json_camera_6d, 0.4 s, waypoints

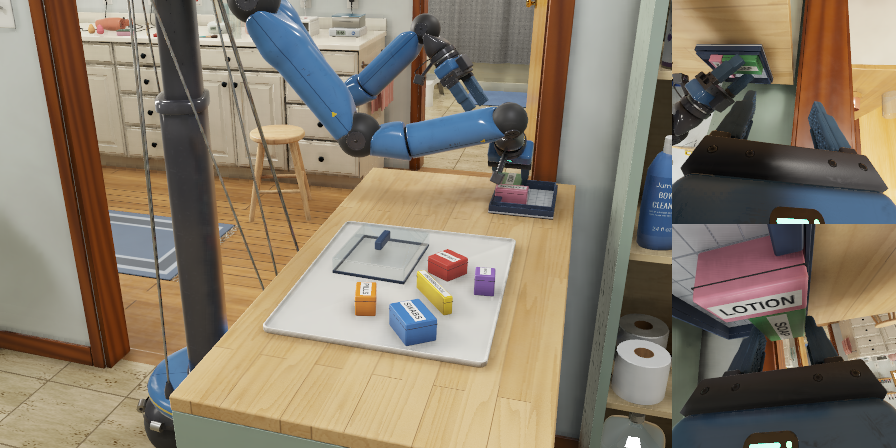R 413 -112 1682, 23 46 86, -95 -11 31, 52. L 347 -302 1780, 55 83 -3, 55 -34 77, 70. Base. Camera 611, -2 -92 -39
{"right": {"position": [0.413, -0.112, 1.682], "rotation": [-0.236, 0.880, -0.412, -0.945, -0.109, 0.308], "gripper": 0.052}, "left": {"position": [0.347, -0.302, 1.780], "rotation": [-0.628, 0.440, 0.641, 0.547, -0.336, 0.767], "gripper": 0.070}, "base": [0.000, 0.000, 0.000]}

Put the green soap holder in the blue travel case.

{"right": {"position": [0.412, -0.111, 1.683], "rotation": [-0.236, 0.880, -0.412, -0.945, -0.109, 0.308], "gripper": 0.067}, "left": {"position": [0.347, -0.302, 1.780], "rotation": [-0.628, 0.440, 0.642, 0.547, -0.336, 0.766], "gripper": 0.070}, "base": [0.000, 0.000, 0.000]}
